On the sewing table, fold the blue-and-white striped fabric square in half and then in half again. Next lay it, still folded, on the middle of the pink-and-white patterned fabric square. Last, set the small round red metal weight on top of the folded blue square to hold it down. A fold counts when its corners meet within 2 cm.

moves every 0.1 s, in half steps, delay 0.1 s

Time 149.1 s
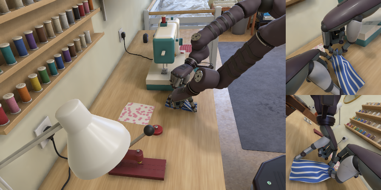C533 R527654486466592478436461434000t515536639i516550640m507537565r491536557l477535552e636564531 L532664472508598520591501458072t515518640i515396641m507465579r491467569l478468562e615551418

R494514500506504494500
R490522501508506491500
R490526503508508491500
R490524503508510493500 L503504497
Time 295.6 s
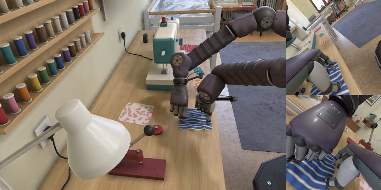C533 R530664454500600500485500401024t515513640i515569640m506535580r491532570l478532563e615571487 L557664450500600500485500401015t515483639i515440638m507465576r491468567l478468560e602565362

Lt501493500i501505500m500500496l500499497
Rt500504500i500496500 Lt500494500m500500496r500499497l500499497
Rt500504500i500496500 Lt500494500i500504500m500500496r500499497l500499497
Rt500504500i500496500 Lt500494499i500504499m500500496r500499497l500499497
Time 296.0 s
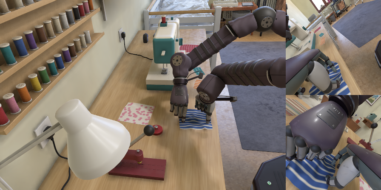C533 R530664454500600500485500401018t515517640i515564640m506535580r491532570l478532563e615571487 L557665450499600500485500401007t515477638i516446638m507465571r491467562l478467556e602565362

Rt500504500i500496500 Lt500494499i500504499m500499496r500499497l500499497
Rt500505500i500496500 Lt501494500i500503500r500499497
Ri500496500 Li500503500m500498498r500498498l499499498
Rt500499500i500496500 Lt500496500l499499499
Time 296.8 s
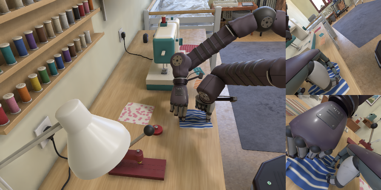C533 R530664453500600500485500401011t514520639i515556640m506535580r491532570l478532563e615571487 L557665450500600500485500401000t515469638i516453638m507462566r491464558l477465552e602565362

Ri500495500
Lt501494499i501505499
Ri500495500
Ri500496500
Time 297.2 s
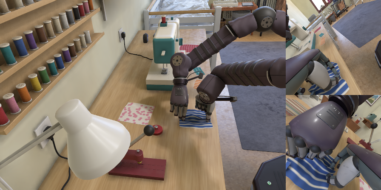C533 R530664453500600500485500401008t514520639i515551640m506535580r491532570l478532563e615571487 L557664450500600500485500401000t515469638i516453639m507462565r491464558l477464552e602565362

Ri500496500 Lt500493499i500505498
Ri500496500
Ri500496500
Ri500496500 Li501506498
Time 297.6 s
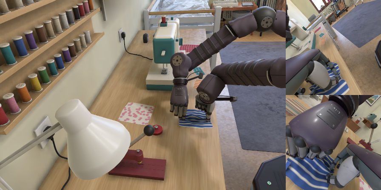C533 R530664453500600500485500401006t514520639i515546640m506535580r491532570l478532563e615571487 L557664450500600500485500401000t515469639i516454639m507462565r491464558l477464552e602565362

Rt501504500i500499500 Lt501493498
Rt501508499i501496498m500500498r500500498l500500498
Rt501512498i501492496m500500496r500500496l500500497 Lt501492498
R503504501
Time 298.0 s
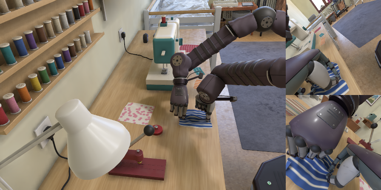C533 R530664454500600500485500401000t515524639i516542639m506535579r491532569l478532562e615571487 L557664450499600500485500401000t515469639i516454639m507462565r491464558l477464552e602565362

Rt501508499i501494498m500500496r500500496l500501497 Lt500492498
Rm500500496r500501496l500501497
Rm500500496l500501497
Rt500509498i501493497m500500496r500501497l500501497
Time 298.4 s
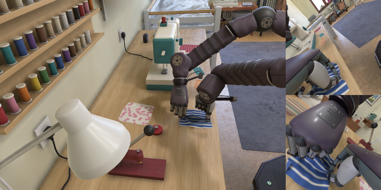C533 R530664454500600500485500401000t515525639i516540639m507536574r491533564l478533558e615571487 L557664450499600500485500401000t515469639i516454639m507462565r491464558l477464552e602565362

Rr500501497
R503500501t500505499i500501499m500500499r500500499l500499500 L504500499t500498499i500499499m500501502r500501502l500501502
R503496501t500495501i499518502m500500503r500499505l500498504 L504496499t500510501i499485502m500502509r500503507l501503506
R503494501t500487501i499526502r500498508l500499506 Lt500519501i499477502m500502508r500502509l500502506
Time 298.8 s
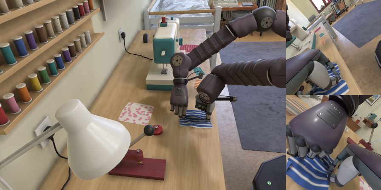C533 R530664454500600500485500401000t515526639i516541639m507536571r491534561l478533556e615571487 L557664450500600500485500401000t515469639i516453639m507463567r491464559l477465553e602565362

R502492499t500484500i498528501m500497506r500499507l500499506 L502494499t500521501i500477502m499501510r500501507l500501506
Rt500487500i500520500m500498505r500500504 Lt500514500i500483500m499500507r500501506l500501505
R502494499t500496500i500510500m500500505r500500502 L503494501t500505500i500490500
R503484501i501503500 L503484501t499500500i500498500m500500502
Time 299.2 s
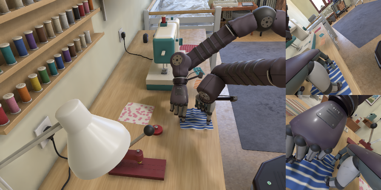C533 R530664454500600500485500401028t515510640i515572641m507534578r491532570l478532563e615570487 L557664450500600500485500401029t515490640i515426641m506465579r491467569l478468561e602565361

R504472501 L503472501t500499500i500502500
R504466499i500499500 L503466501
R504468499 L503468501e504494494
R502478499 L502478499
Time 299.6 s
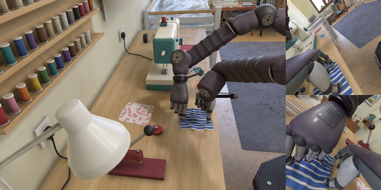C533 R531659454500600500485500401029t515510640i515573641m507535580r491532570l478531563e616567486 L557660450500600500485500401029t515489640i515427641m506465580r491467570l478468562e603563361

R501488502
hold
L501498502
hold
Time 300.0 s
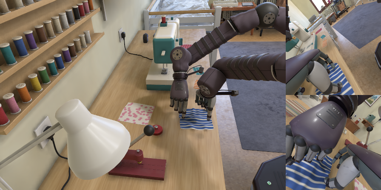C533 R530657454500600500485500401029t515510640i515573641m507535580r491532570l478531563e616567486 L557658450500600500485500401029t515489640i515427641m506465580r491467570l478468562e603563360

Rt500503500i500498500 L501498502500498500500
R508502498500490500500i500496499m500500499r500500499l500500499 L498502507500490500500
R513506496500482500500t500502500i500498500m499500500r500500499l500500499 L494504513500482500500
R511506496500482500500i500497500m500500499 L495504512500484500500
Ri500501501m500500501r500500501l500500501 L498502507
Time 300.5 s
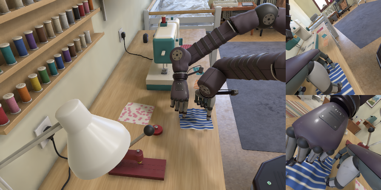C533 R532658453500600500491500400025t515513640i515570640m506535580r491532570l478531562e615568486 L556658451500600500491500400029t515489640i515427641m506465580r491467570l478468562e603561362

Rr500500501l500500501
Ri500501500
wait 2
R504502499 L503502501
R504508499 L503508501
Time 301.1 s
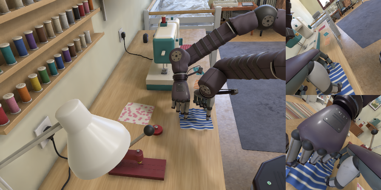C533 R532659453500600500494500400025t515513640i515570641m506535580r491532570l478531563e615569486 L556659452500600500494500400029t515489640i515427641m506465580r491467570l478468562e603561363

R502520499 L503520501
R503530501 L502530499
R503530501 L500532500
R503522501 L500524500
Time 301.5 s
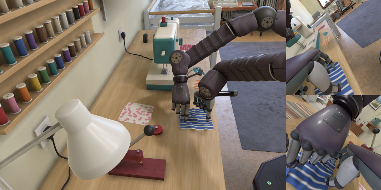C533 R532663453500600500494500400025t515513640i515570641m506535580r491532570l478531563e614571486 L556663452500600500493500400029t515489640i515427641m506465580r491467570l478468562e602563363

R502512499 L503514501
Lt500501500i500501500
Rt500501500 Lt500496500i500505499m500500499r500500499l500500499
Lt500492499i500509498m500500496r500500496l500500497
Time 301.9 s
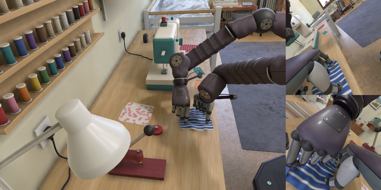C533 R532664453500600500494500400025t515513640i515570640m506535580r491532570l478531563e614572486 L556664452500600500494500400029t515490640i515428640m506465580r491467570l478468562e602564364

Ri500501500 Lt501490499
L502506499t500492500i500504500m500500496r500500496l500499497
Lt501494500i501503500m500500496r500499496l500499497
Rt500504499i500498500 Lt500494500i500504500m500500496l500499497
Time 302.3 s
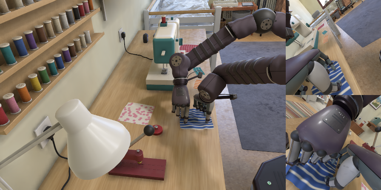C533 R532664453500600500494500400025t515513640i515570640m506535580r491532570l478531563e614572486 L556664452500600500494500400019t515484639i515436639m506465575r491467565l478467558e602564364

Rt500505500i500496501 Lt500492499i500505499m501500496r500499497l500499497
Ri500496500 Lt500492499i500505499m501500496r500499497l500499497
Rt500504500i500496500 Lt501492499i501504499m500500496r500499497l500499497
Rt500504500i500495500 Lt501493500i501504500m500499496r500499497
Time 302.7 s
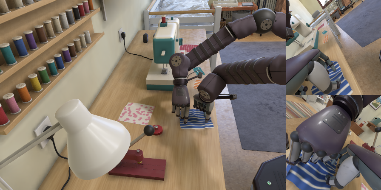C533 R532664453500600500494500400019t516517640i515567640m506535580r491532570l478531563e614572486 L556665452500600500494500400010t515478638i516442638m507465570r491466561l478466554e602564364

Ri500496500 Li500503500r500499497l500499498
Rt500504500i500496500 Lt500495500i500503500m500498498r500499498
Rt500504500i500496500 Lt500495500i500504500r499499499
Ri500496500 Lt500495500
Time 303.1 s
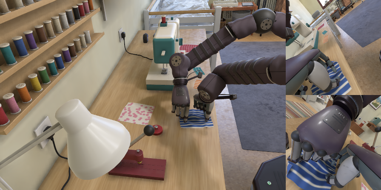C533 R532664453500600500494500400014t516520640i515562640m506535580r491532570l478531563e614572486 L556665452500600500494500400003t515473638i516446638m507463566r491464558l478465552e602564364

Rt500504500i500496500 Lt500495500i500503500
Rt500504500i500496500 Lt500495499i500503499
Rt500504500i500496500 Lt500495499i500504499
Rt500504500i500496500
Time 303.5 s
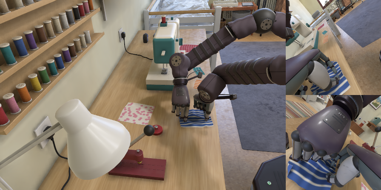C533 R532664453500600500494500400008t515523640i515557640m506535580r491532570l478531563e614572486 L556665452500600500494500400000t515468638i516450638m507462566r490464558l478465552e602564364

Rt500499500i500496500
Ri500496500 Lt500496500i500503500
Ri500496500
Ri500496500
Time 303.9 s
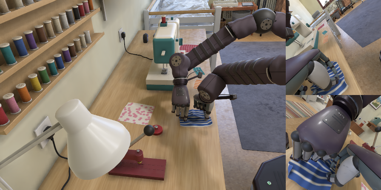C533 R532664453500600500494500400006t515523639i516553640m507535580r491532570l478531563e614572486 L556665452500600500494500400000t515468638i516451638m507463566r490464558l478465552e602564364

Ri500496500 Lt500495499i500504499
Ri500496500 Lt501494499
Ri500496500 Li501505499
Ri500496500
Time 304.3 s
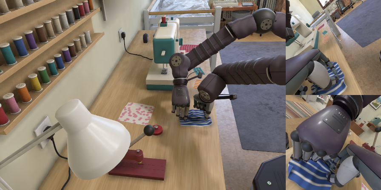C533 R532664453500600500494500400003t515523639i516547640m507535580r491532570l478531563e614572486 L556665452500600500494500400000t515467638i515452639m507463565r490464558l478465552e602564364

Ri500496500 Li501505498
Ri500496500 Lt500494499i500505498
Rt500504500i500498499m500500499r500500499l500500499
Rt500509499i501495497m500500496r500500497l500501497
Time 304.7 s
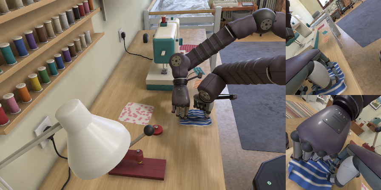C533 R532664453500600500494500400001t515523639i516543640m507535580r491532570l478531563e614572486 L555664452500600500494500400000t516467638i516452639m507463566r490464558l478465552e602564364

Rt500512498i501493496r500500496 Li501506498
Rm500500496r500500496l500500497
Rm500500496r500501496l500501497 Lt500493499
Rm500500496r500501496
